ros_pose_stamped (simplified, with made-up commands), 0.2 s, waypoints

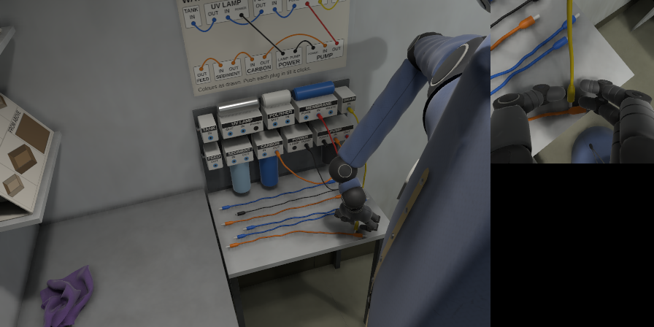R 302 -626 753, -1 -46 -89, -100 3 0, 22, tips 0 -23 159, 15 21 160, -15 22 160. Base. Camera 152 473 1883, 38 -70 -61, -91 -41 -9
pose: {position: {x: 0.3020, y: -0.6260, z: 0.7528}, orientation: {x: 0.677, y: -0.698, z: 0.163, w: 0.169}}
gripper: {position: 0.0220}
thumb: {thumb_x: 0.0000, thumb_y: -0.0230, thumb_z: 0.1587}
index: {index_x: 0.0152, index_y: 0.0213, index_z: 0.1605}
middle: {middle_x: -0.0152, middle_y: 0.0218, middle_z: 0.1599}
base: {forward: 0.0000, left: 0.0000, turn_left: 0.000}

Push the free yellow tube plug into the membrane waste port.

pose: {position: {x: 0.3024, y: -0.6310, z: 0.7416}, orientation: {x: 0.680, y: -0.695, z: 0.165, w: 0.168}}
gripper: {position: 0.0216}
thumb: {thumb_x: 0.0000, thumb_y: -0.0226, thumb_z: 0.1587}
index: {index_x: 0.0152, index_y: 0.0213, index_z: 0.1604}
